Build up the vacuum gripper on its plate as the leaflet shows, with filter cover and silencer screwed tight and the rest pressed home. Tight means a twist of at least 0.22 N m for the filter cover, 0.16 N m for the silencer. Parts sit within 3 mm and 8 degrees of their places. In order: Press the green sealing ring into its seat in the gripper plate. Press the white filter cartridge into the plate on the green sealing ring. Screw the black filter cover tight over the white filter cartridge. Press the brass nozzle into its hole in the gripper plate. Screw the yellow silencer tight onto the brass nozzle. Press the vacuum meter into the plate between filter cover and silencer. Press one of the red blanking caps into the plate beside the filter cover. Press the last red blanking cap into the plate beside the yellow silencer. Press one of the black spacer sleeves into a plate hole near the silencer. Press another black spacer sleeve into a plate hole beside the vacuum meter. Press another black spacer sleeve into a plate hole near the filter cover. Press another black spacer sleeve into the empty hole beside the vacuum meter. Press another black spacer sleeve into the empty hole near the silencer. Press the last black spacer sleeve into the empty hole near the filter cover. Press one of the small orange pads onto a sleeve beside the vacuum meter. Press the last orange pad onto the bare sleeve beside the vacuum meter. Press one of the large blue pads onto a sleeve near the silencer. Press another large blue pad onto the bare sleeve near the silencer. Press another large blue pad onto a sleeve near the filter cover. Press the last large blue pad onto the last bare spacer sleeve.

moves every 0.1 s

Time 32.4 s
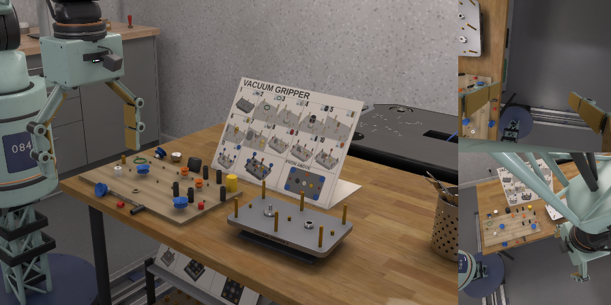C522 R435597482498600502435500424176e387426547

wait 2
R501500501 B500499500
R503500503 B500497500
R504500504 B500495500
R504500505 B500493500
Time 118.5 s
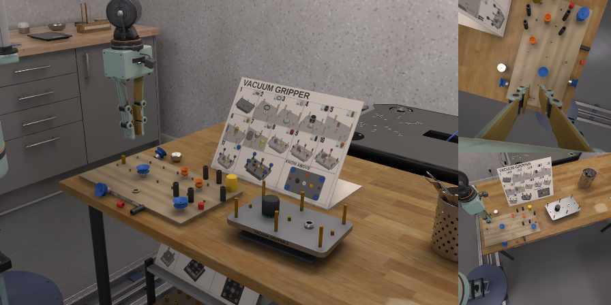C522 R426627617499600500445500416026e423424618

R471515529501504501503
R476522522501502501503
R484526515502501501497
R492527508502500501500
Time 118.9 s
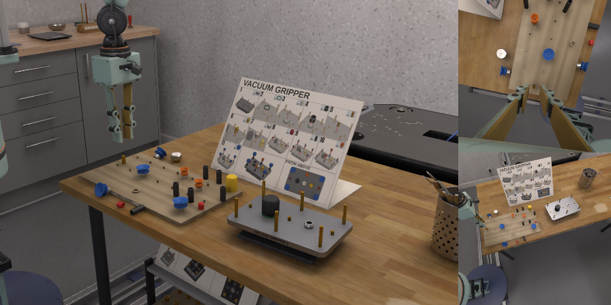C522 R416635627499600500441500419029e427433631

R497527503
R499525500
R500521499
R500516499
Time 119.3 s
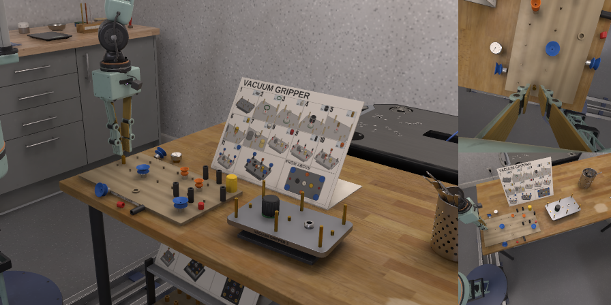C522 R415645627498600501442500419024e435444633

R500513500
R500511500
R500507500
R500503500
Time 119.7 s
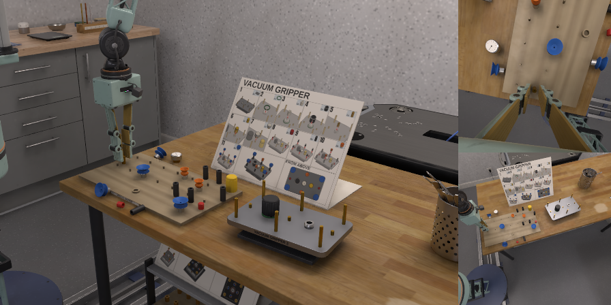C522 R415650627498600502442500419024e438449633

hold
hold
hold
R500500500500500500476
hold
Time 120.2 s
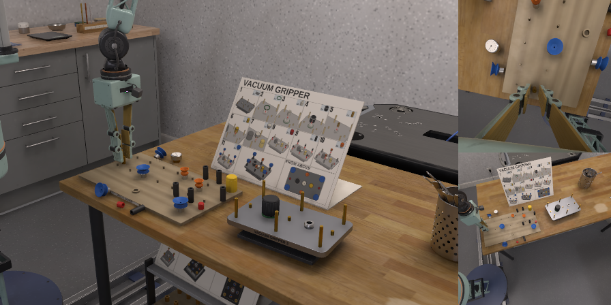C522 R415650627498600502442500419024e438450633

hold
hold
hold
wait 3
R500498500
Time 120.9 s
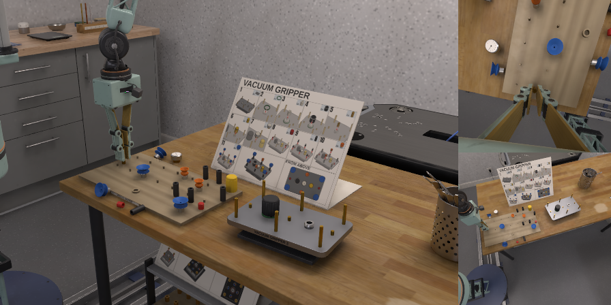C522 R415650627498600502442500419010e438450633

R500496500
R500492500
R500487500
R500480500
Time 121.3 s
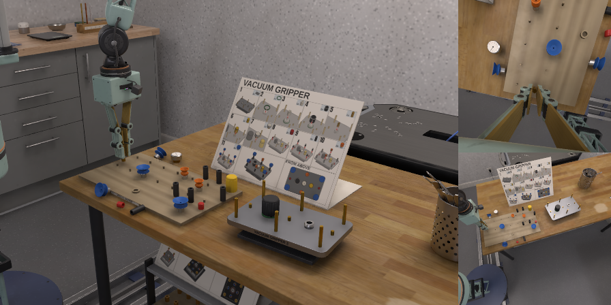C522 R415647627498600502442501419010e436446633

R500475500
R503470498
R508467494
R515464487
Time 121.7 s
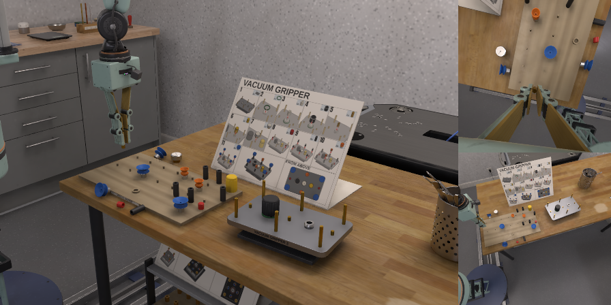C522 R417635626499600502442501419010e428433629

R521464481500501501500
R526467476
R530473473499502500500
R535483470
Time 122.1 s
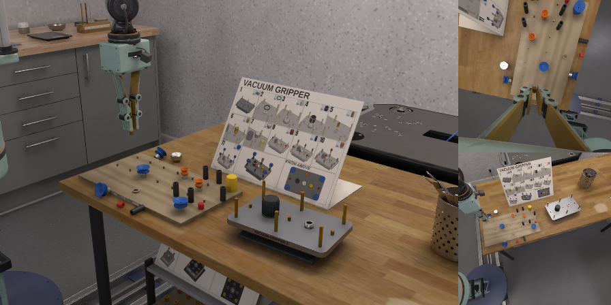C522 R425623618498600502441501419010e419419616

R538491467500502500500
R540496465
R541499464500502500500
R540501464
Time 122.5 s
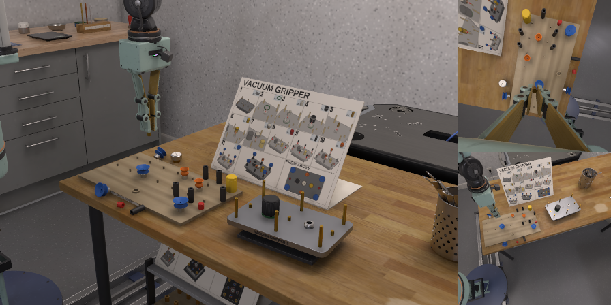C522 R441619605497600503439500421010e420418602

R540501464498502498500
R540500463
R539499464499502498500
R539500464
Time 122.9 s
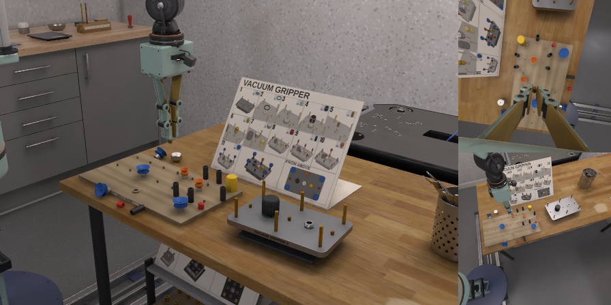C522 R460619589497600503437500423010e423422590

R539500464499501499500
R540500464498502498500
R540500463498502498500
R539500464
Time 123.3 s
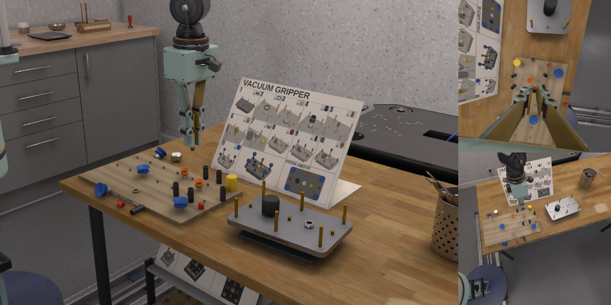C522 R474619576497600503435500424010e426427580

R540500464499502498500
R540500465
R539501464499502499500
R539500465
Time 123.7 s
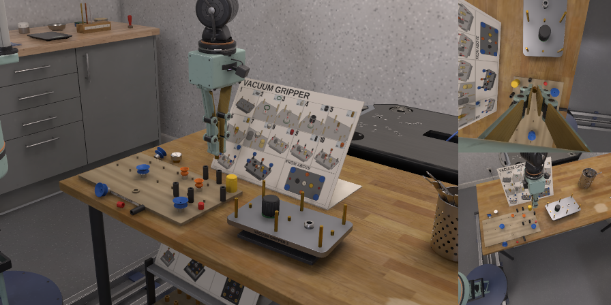C522 R493618560497600503433500426010e430435571

R540501465498502498500
R540500465
R540501464498502498500
R539501464499502498500
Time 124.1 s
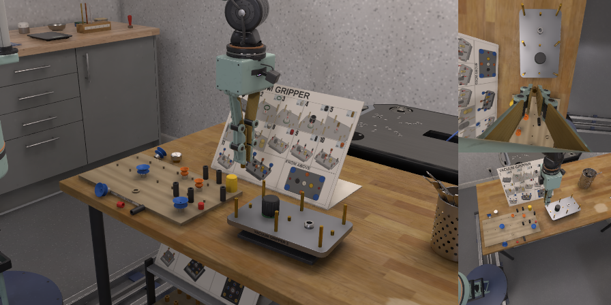C522 R507618547497600503432500427010e435444564

R540501465
R540500464499502498500
R540501465
R539503466499502498500
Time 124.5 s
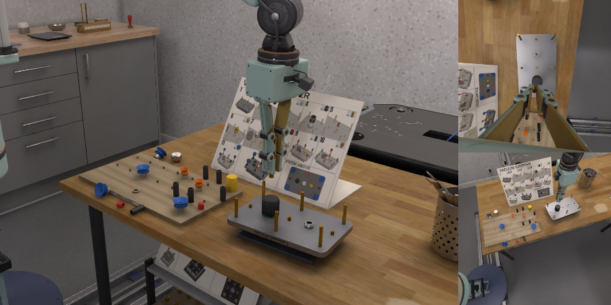C522 R526618531496600503430499429010e441458556

R537506468
R532512472
R527519477
R521524482
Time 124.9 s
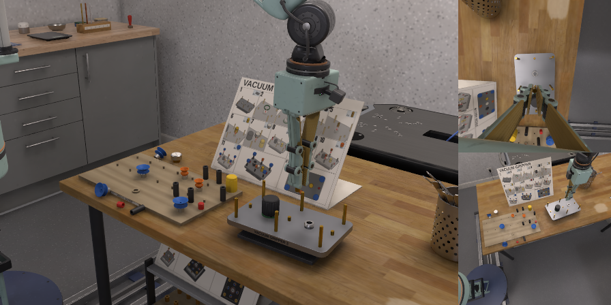C522 R540622519496600503429500430010e446474549

R517526486
R512525491
R507522495
R503518499
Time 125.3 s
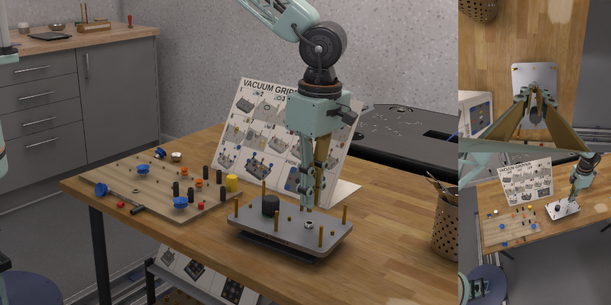C522 R545632514497600503429500430010e450487547

R501514501
R500511501
R499508501
hold
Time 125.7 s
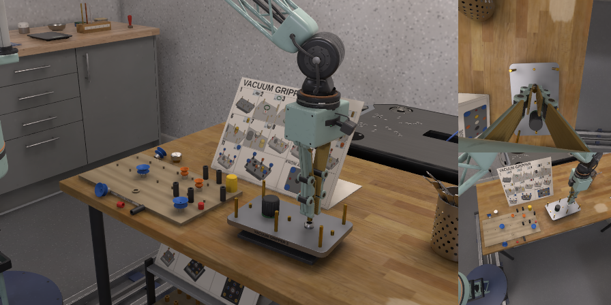C522 R545637514498600502429500430010e450489547

R500501500
hold
hold
hold
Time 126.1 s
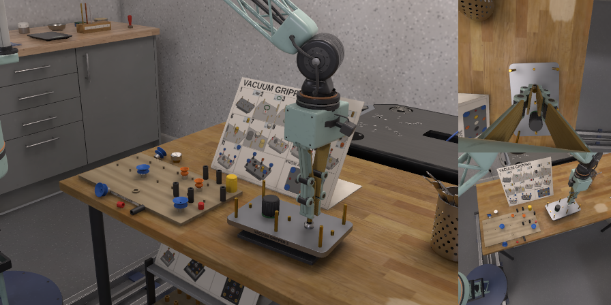C522 R545637514498600502429500430010e450489547

R500501500
R500502500
R500503500
R500503500
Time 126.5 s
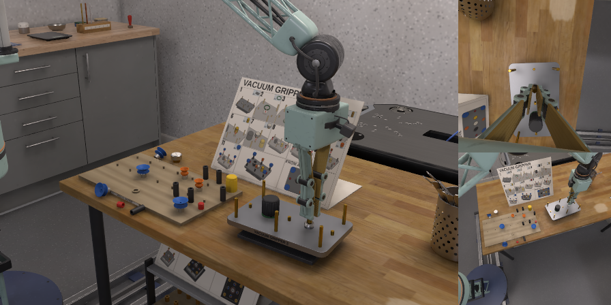C522 R545638514498600502429500430010e450490546

R500503500
R500503500
R500503500
R500504500
